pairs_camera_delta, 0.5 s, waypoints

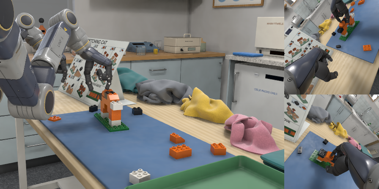R -144 -27 1080, -2 98 21, 92 -7 39, 25, tips 15 19 125, 15 74 126, 7 44 74, -10 40 65, -21 39 60. L -334 -59 1237, -1 98 21, -100 -1 0, 25, tips 15 -19 124, 15 -75 125, 6 -44 74, -10 -40 66, -21 -39 59. Base. Camera 338, 2 -98 -22

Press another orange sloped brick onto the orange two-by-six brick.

R: position x=+0 y=+13 z=+2 grip=-1 thumb thumb_x=+0 thumb_y=+0 thumb_z=+0 index index_x=+0 index_y=+0 index_z=+0 middle middle_x=+0 middle_y=+0 middle_z=+0 ring ring_x=+0 ring_y=+0 ring_z=+0 little little_x=+0 little_y=+0 little_z=+0 | L: position x=+0 y=+0 z=+0 grip=-1 thumb thumb_x=+1 thumb_y=+0 thumb_z=+0 index index_x=+0 index_y=+0 index_z=+0 middle middle_x=+0 middle_y=+0 middle_z=+0 ring ring_x=+0 ring_y=+0 ring_z=+0 little little_x=+0 little_y=+0 little_z=+0 | base forward=+0 left=+0 turn_left=+0.0
